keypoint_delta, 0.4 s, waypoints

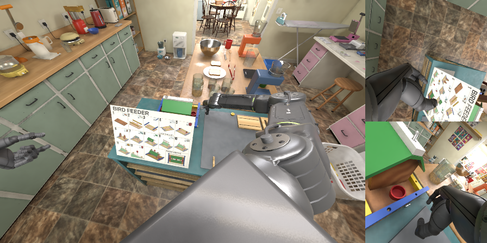R 156 619 577, 0 100 0, -16 0 99, 24, tips 14 15 94, 13 66 97, 5 36 63, -8 33 55, -18 32 50. L -424 329 178, 60 40 69, 32 -91 25, 25, tips 13 -13 105, 13 -66 106, 6 -37 62, -8 -34 56, -18 -33 50. Base. Head -35 52. Camera 684, 0 79 62, 100 0 0

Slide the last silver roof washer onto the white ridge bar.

R500500500505501466494501534t499476510i499522507m500500500r500501500l500500500 L500500500502496501499504499t500500500i500500500m500500500r500500499l500500500 B500500500 E501500
